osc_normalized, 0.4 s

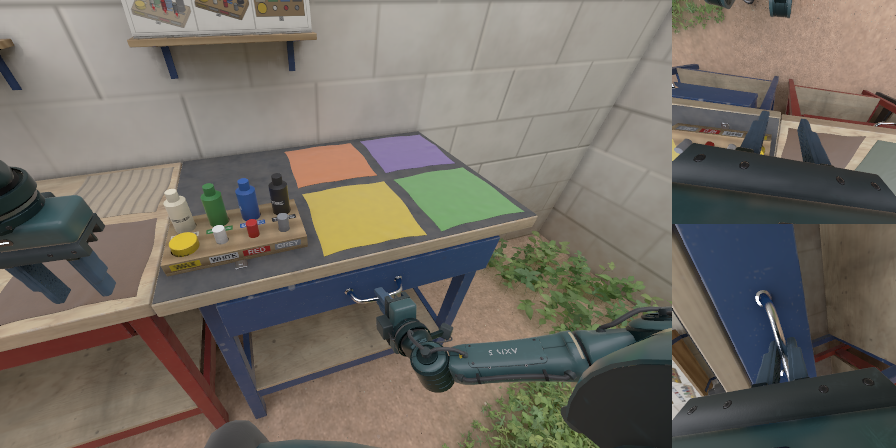R 471 -245 737, 95 0 -31, -31 1 -95, 11. L 416 206 1004, 8 -1 -100, 8 100 0, 41. Base. Head -17 39. Camera 112 -26 1286, 74 -23 -63, -30 -95 0

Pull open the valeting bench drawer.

[-0.291, 0.007, 0.009, 0.000, 0.000, 0.000, 1.00, 0.000, 0.000, 0.000, 0.000, 0.000, 0.000, 0.26, 0.000, 0.000, 0.000, 0.000, 0.000]
